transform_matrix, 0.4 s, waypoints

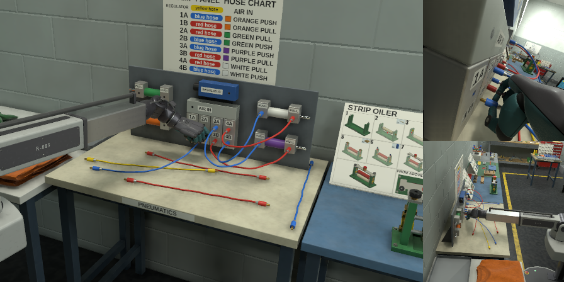R 897 -154 59, 39 -17 -91, 15 -96 24, 0, tips 17 36 104, 20 59 104, 7 32 69, -8 28 63, -17 31 55. Base. Camera -456 -975 719, 80 46 -38, 51 -86 4
matrix: 0.910 0.146 0.389 0.897 0.226 -0.960 -0.168 -0.154 0.348 0.240 -0.906 0.059; gripper: 0.000; thumb: 0.017 0.036 0.104; index: 0.020 0.059 0.104; middle: 0.007 0.032 0.069; ring: -0.008 0.028 0.063; little: -0.017 0.031 0.055
base: 0.000 0.000 0.000

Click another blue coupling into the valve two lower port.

matrix: 0.910 0.147 0.389 0.898 0.226 -0.960 -0.168 -0.154 0.348 0.240 -0.906 0.060; thumb: 0.019 0.049 0.095; index: 0.021 0.047 0.097; ring: -0.008 0.028 0.061; little: -0.017 0.031 0.056
